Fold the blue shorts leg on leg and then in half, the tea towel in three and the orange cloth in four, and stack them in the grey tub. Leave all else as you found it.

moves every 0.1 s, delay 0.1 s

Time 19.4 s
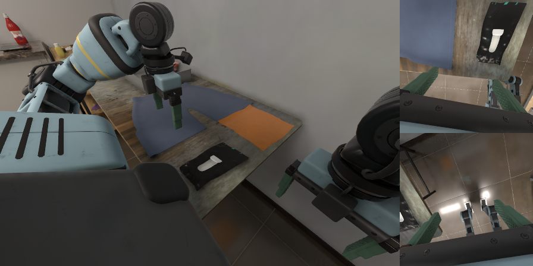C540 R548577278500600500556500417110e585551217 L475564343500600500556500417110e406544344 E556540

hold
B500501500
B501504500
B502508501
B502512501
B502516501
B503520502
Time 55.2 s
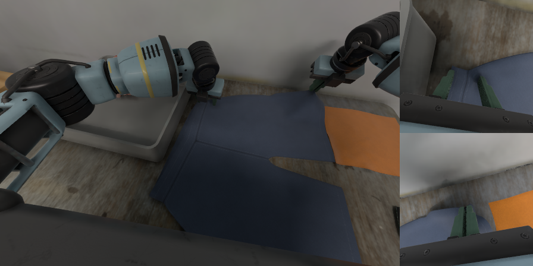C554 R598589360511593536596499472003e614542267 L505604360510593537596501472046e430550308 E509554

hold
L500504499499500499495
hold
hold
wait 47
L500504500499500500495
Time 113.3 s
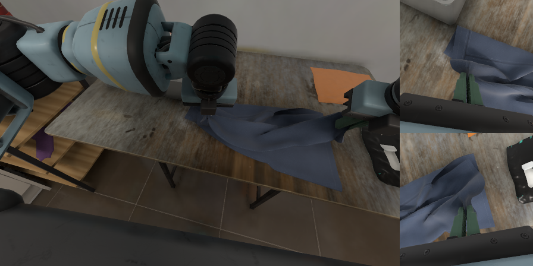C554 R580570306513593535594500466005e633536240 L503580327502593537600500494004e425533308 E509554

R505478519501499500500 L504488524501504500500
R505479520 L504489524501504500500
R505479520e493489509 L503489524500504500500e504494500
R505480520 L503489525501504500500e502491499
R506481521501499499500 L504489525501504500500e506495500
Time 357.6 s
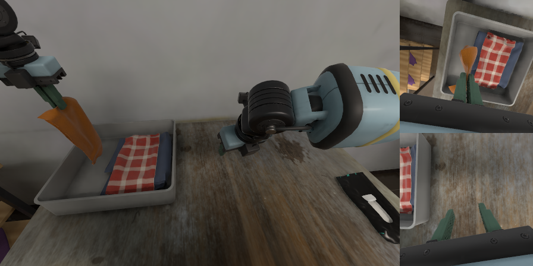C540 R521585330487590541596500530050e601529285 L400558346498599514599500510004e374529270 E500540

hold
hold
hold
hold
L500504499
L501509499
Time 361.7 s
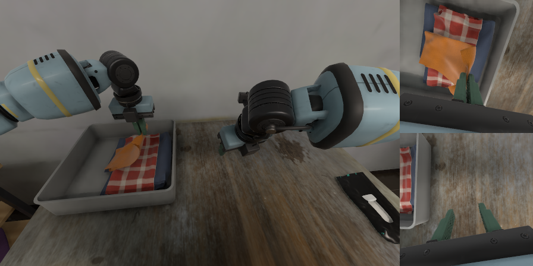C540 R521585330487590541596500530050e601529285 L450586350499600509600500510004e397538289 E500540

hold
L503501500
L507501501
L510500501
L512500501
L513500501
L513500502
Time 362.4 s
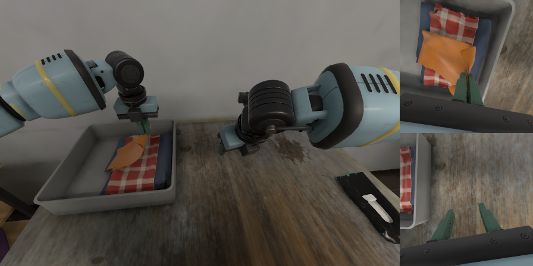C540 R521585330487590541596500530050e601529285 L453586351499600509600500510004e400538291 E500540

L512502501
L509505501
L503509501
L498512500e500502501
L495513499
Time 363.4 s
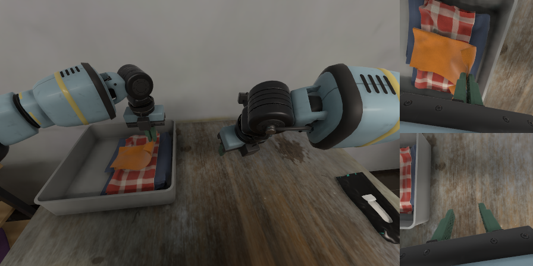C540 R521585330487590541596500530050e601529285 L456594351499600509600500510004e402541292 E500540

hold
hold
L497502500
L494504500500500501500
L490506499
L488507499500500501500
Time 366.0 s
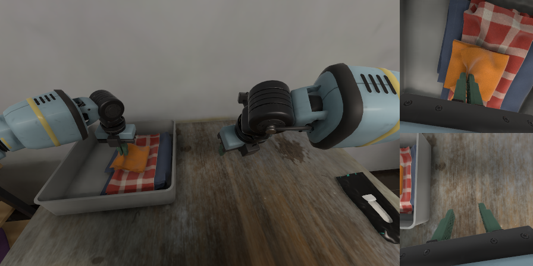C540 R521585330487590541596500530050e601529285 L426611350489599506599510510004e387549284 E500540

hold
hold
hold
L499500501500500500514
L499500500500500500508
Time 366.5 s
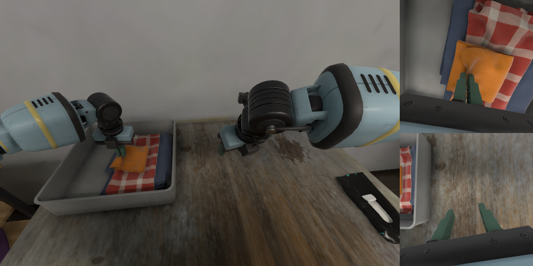C540 R521585330487590541596500530050e601529285 L424613350489599506599511510004e386549283 E500540

L498499500
L497499500500500500507
L496499500
L497500499500500500508
L497499499
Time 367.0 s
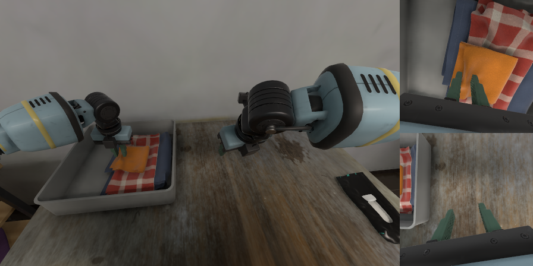C540 R521585330487590541596500530050e601529285 L422612350489599506599510510026e386549283 E500540

L496499500500500500507
L496499500
L496500499500500500508
L496499499
L495499500500500500503
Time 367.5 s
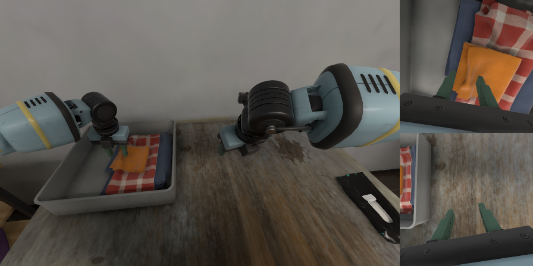C540 R521585330487590541596500530050e601529285 L420612350489599506599510510042e385549282 E500540

L496499500
L497500500e500496501
hold
hold
hold
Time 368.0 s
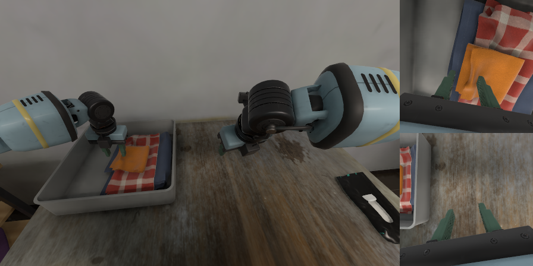C540 R521585330487590541596500530050e601529285 L419612350489599506599510510045e384548281 E500540

hold
L500494499500500499505
L501488498
L501482498500500498500
L502479497500500498500
L502477494500500498500
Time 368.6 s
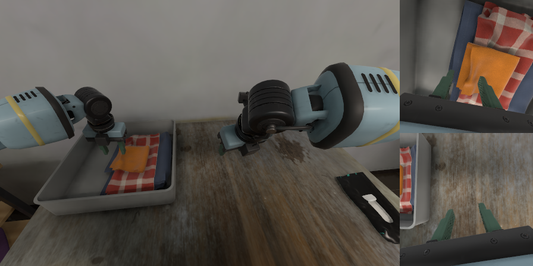C540 R521585330487590541596500530050e601529285 L419607349491599506599509510050e383546281 E500540

L503477493501500497500
L502477492501500497500
L503478491
L502479489501500498500
L502480487501500498500e491490491
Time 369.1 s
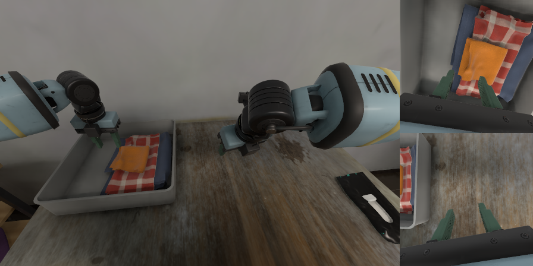C540 R521585330487590541596500530050e601529285 L420595345495600507599504510050e379542278 E500540

L503481486501500498500
L503482486502500498500
L502487489
L502491492
L501496496500500499500
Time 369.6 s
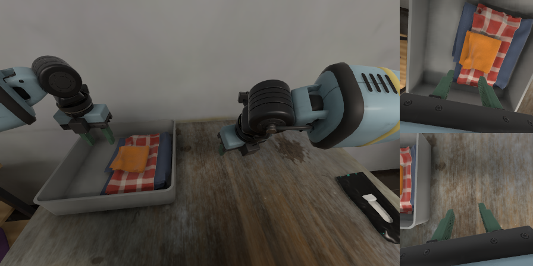C540 R521585330487590541596500530050e601529285 L422585338498599511599501510050e374538273 E500540

hold
L500500500
hold
hold
L500500500
R502499497500500500506 L499498496501500500506
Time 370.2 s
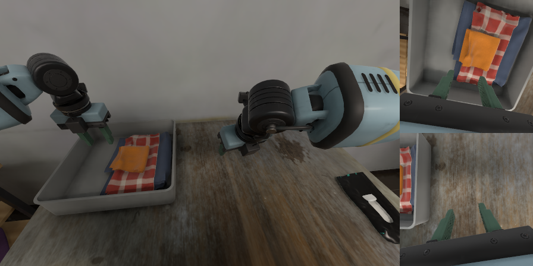C540 R521585330487590541596500530050e601529285 L422584337499599511599500510050e374538272 E500540

R505496493500501500500 L499496489502500500500
R509492488500502500513 L498492480503500501510
R513490482 L497489472504500501500
R515489480500502500510 L496488468505500500510
R516488479500502500500 L495488467505500500500e483496474
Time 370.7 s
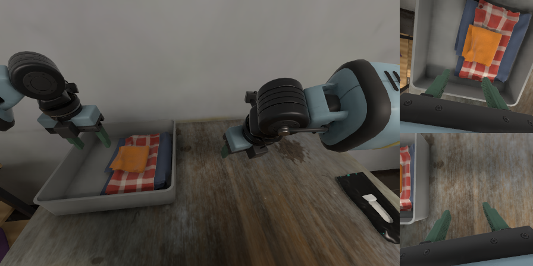C540 R523583326488590541596500528065e605527282 L421581331498599514600500510065e369537266 E500540

R516489479500502500510 L495488467505500501510e484496474
R516489479499502500500 L495488467505500501500e485497473
R516490479499503499510 L495489467505500500510
R515489479 L496488468505500500500
R515488479500502500510 L496487468504500501510
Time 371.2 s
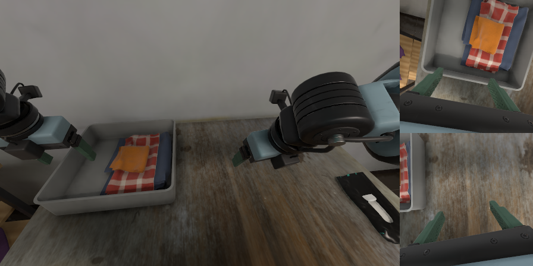C540 R532577314490591541597500524092e614525275 L419575313497597525599500510092e360536251 E500540

R516489479500503500500 L496488468504500501500
R514490482500502500505e512494485 L497489473504500500505
R510493486499501500500e508494488 L498492479503500500500
R506496492 L498495487502500500500
hold
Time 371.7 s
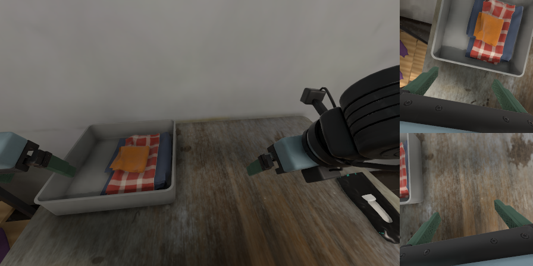C540 R540571303491590542598500520110e621522267 L416569296497594534599500510110e355537239 E500540

hold
hold
hold
hold
hold
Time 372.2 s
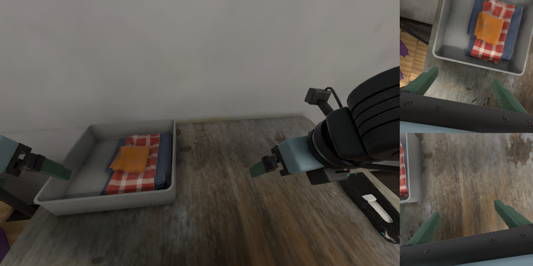C540 R541570302491591541598500520110e621522266 L416568295497594534599500510110e354537238 E500540

hold
hold
hold
hold
hold
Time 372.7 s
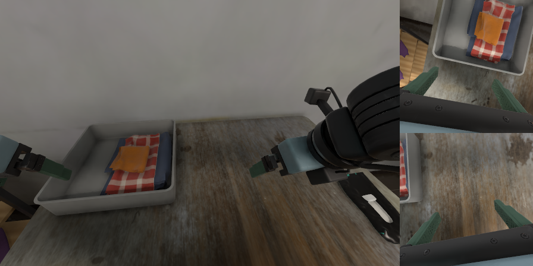C540 R541570302491591541598500520110e621522266 L416568295497594534599500510110e354537238 E500540

done
